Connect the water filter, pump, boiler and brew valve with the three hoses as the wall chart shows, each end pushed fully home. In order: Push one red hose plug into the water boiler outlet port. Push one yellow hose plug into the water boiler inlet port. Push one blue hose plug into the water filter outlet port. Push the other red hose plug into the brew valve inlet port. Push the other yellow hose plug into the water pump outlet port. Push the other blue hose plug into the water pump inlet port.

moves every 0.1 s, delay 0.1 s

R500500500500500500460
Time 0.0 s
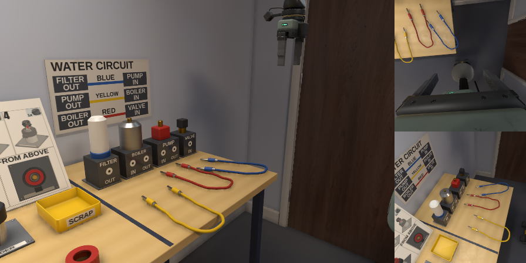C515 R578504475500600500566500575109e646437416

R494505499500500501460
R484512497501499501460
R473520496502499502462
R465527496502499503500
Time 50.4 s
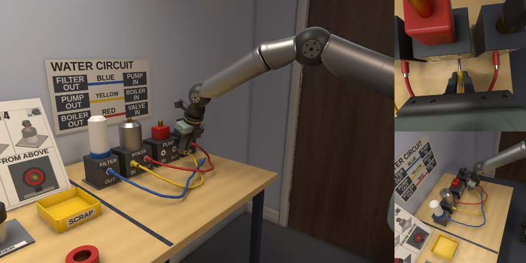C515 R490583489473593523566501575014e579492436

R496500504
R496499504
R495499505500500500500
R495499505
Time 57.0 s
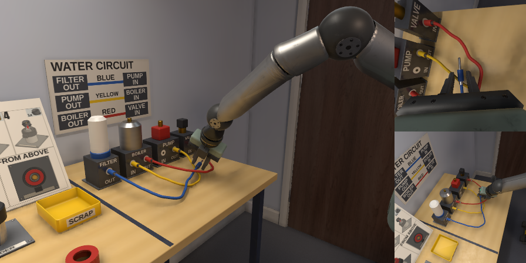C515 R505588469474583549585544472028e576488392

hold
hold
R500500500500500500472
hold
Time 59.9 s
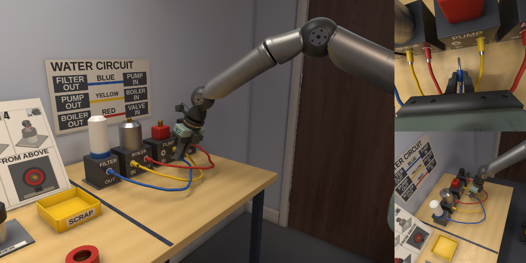C515 R486584474464593512566516573014e581489437

R495500505
R497500503
hold
hold
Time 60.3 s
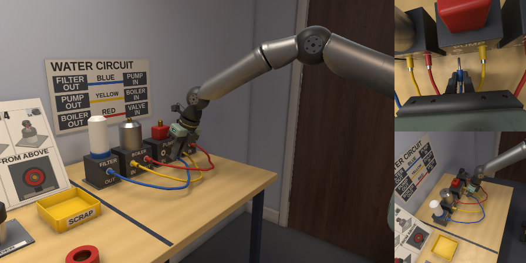C515 R484584476464593512566516573014e580491438

R501500500500499500500
hold
R500500500
hold
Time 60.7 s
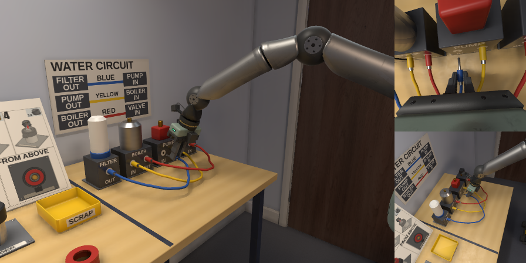C515 R484584476464593512566516574014e580491438

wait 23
R499499500
R498499502
R497499503
R496499504
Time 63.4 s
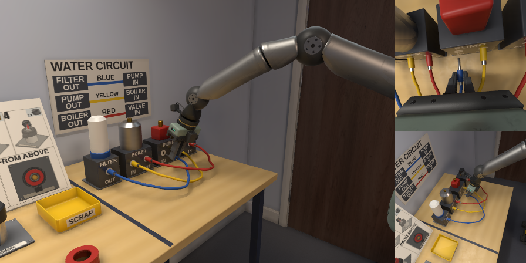C515 R483584476464593512566516574014e580492438

R496499504
R496500504
R495499504
R496500504
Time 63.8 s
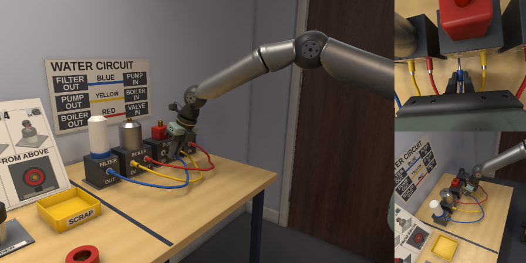C515 R481583478464593512566516574014e579495439

R496500504
R495501505
R493501506
R492502507
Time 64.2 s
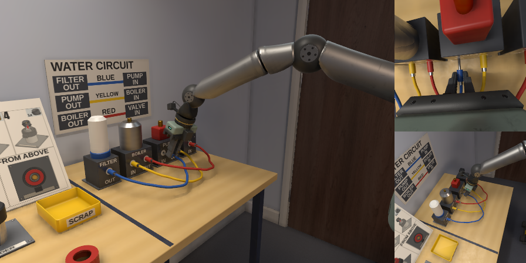C515 R480583478465593511566516574014e578497439

R491503508
R495503505
R495502505
R495502504
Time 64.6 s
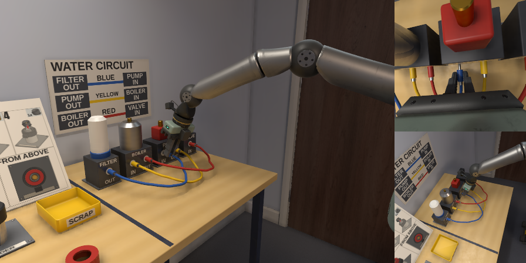C515 R478583481464593512566516574014e577500440

R495502505
R494502506
R492503507
R492502507
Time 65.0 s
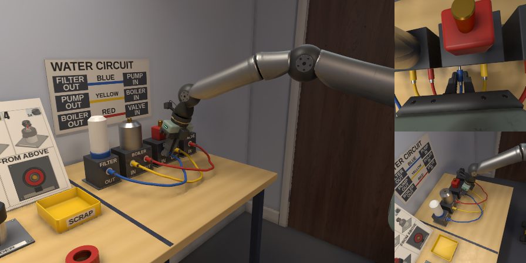C515 R476583482465593512566516574014e577504441

R493502506
R493502506
R492502507
R499501500500500500500
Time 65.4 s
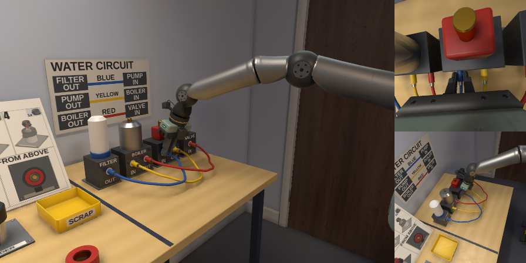C515 R475583483466593511566516574014e576508442

R499502500501500502500
hold
R499501501500500500500
hold
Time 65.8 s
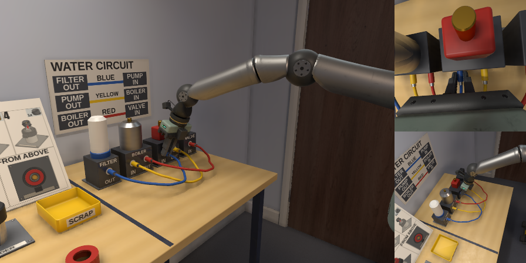C515 R475583483464593512566516574014e576505441

hold
R500502500
hold
hold
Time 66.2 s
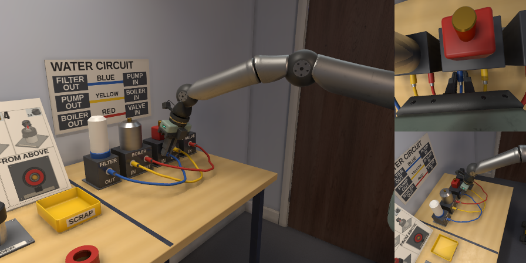C515 R475583483464593512566516574014e576505441

R500500500
hold
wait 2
R500500500500500500518
hold
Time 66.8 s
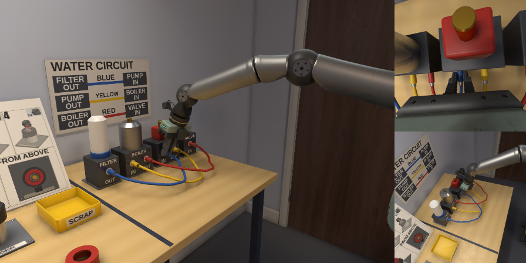C515 R475583483464593512566516574022e576505441

hold
hold
hold
R503492498
R508481496
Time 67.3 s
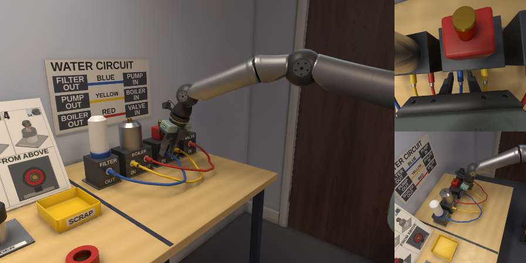C515 R476582483464593512566516574032e577503441

R512471489503500500500
R515469481507500498500
R517467474510500497500
R519468472512500497540
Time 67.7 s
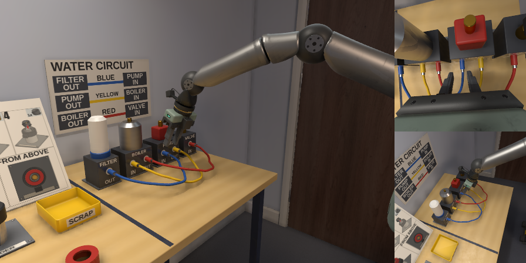C515 R482568475466592520566508575032e581485432

R519468469510500499540
R518469467507501503540
R517470469506501505540
R515472470505500505500
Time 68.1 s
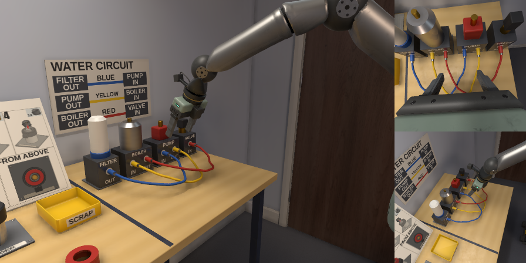C515 R491553460462586533566501575110e590467415

R513478476504500503500
R511484483503500502500
R507489488502500502500
R504493492
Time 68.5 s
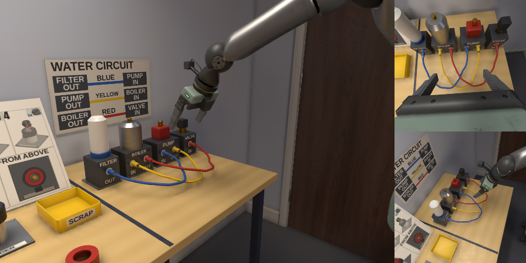C515 R496546453458583536566501575110e597459406

R502497497
R501500499500500500500
R500500500
hold
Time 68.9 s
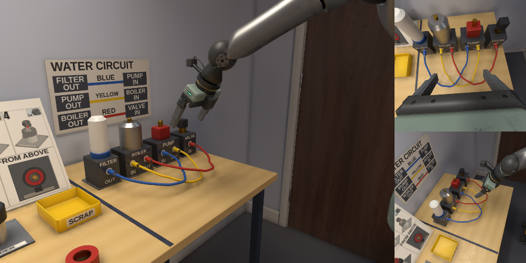C515 R496546452458583536566501575110e598458406

hold
hold
hold
hold
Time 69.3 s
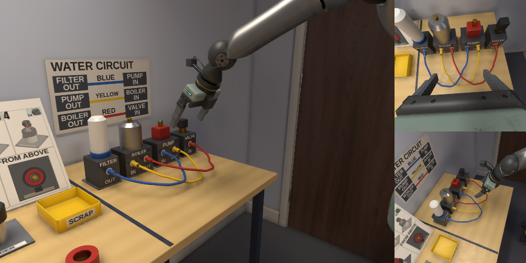C515 R496546452458583536566501575110e598458406

hold
hold
hold
hold
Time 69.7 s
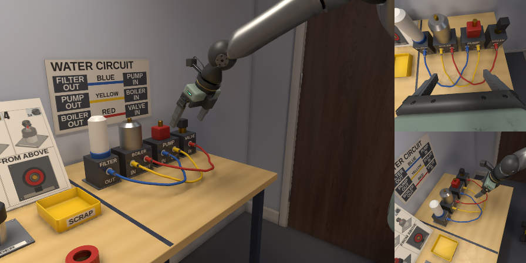C515 R496546452458583536566501575110e598458406

done
